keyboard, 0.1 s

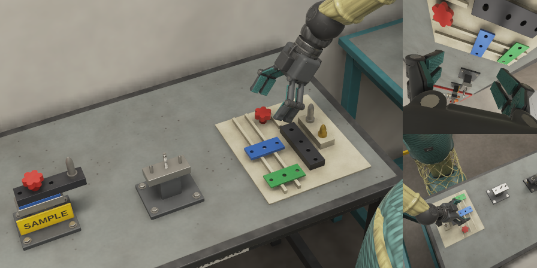R 106 1011 1194, -52 82 -23, 42 1 -91, 100. Camera 1996, -4 68 74, 100 5 0

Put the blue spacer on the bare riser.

> a3 f9 s5 x32
